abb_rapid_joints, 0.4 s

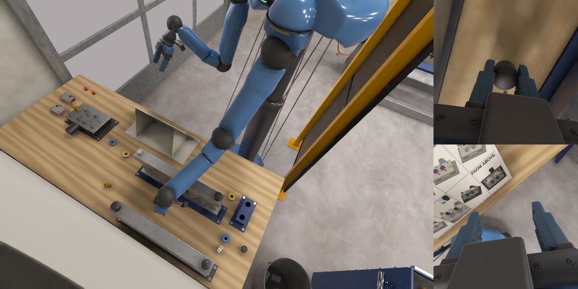R joints 15 -1 134 17 -107 -26, 462 -254 1132, 47 17 -87, 33 -94 0, 70. L joints 29 26 45 12 -66 -63, 545 429 840, 19 -11 -98, -49 -87 0, 31. Torso joints 836. Base. Camera 447 753 1884, -20 -51 -84, -97 23 9
T_ROB_R: MoveAbsJ [15.4,-1.4,134.2,17.4,-106.6,-25.9], vmax, fine, tool0;
T_ROB_R: g_MoveTo 70.4;
T_ROB_L: MoveAbsJ [29.3,26.5,45.5,11.8,-65.9,-62.9], vmax, fine, tool0;
T_ROB_L: g_MoveTo 31.4;
Set_torso [836.2];
Set_base [0.0,0.0,0.0];

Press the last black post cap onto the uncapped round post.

T_ROB_R: MoveAbsJ [15.5,-1.3,134.2,17.4,-106.7,-25.9], vmax, fine, tool0;
T_ROB_L: MoveAbsJ [27.7,22.7,63.4,10.8,-79.5,-58.5], vmax, fine, tool0;
T_ROB_L: g_MoveTo 15.4;
